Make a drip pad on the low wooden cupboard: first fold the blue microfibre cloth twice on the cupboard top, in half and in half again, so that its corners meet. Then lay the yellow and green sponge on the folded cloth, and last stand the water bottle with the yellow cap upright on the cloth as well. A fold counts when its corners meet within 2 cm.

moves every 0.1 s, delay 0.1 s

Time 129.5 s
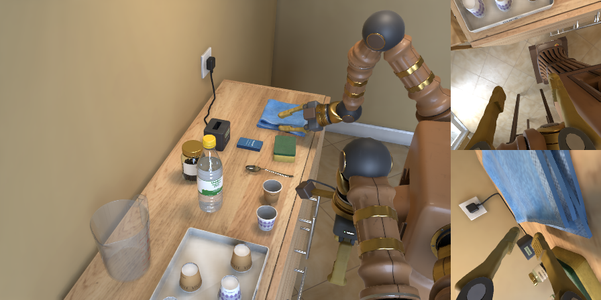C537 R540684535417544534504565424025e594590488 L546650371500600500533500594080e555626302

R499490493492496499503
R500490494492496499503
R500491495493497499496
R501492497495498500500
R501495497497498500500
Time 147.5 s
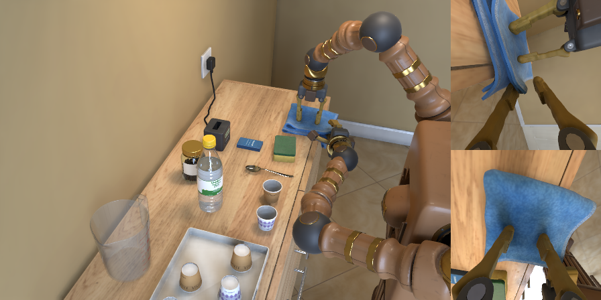C537 R566692548500600500595500468044e592592489 L582689534507520598507402519029e549677412

L501495500
L501496500
L501496500
L501497500
hold
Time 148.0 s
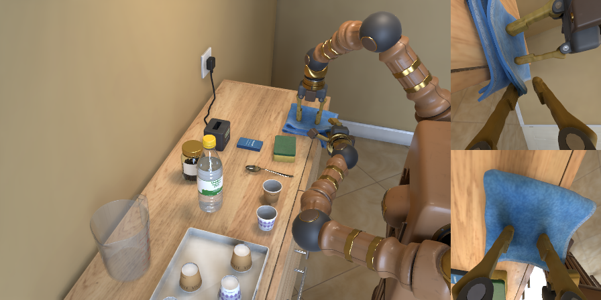C537 R566692548500600500595500468044e592592489 L582688534507520598507402519026e549675412

L501499499500500500503
hold
L501500499
L501500500500500500495
hold
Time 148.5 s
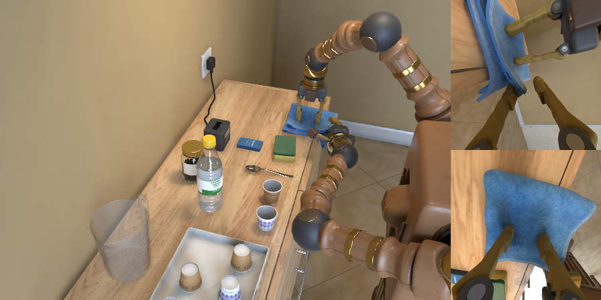C537 R566692548500600500595500468044e592592489 L581688534507520598507402519026e548675412

hold
hold
L501500499500500501495
L501501499500500501488
L501502500
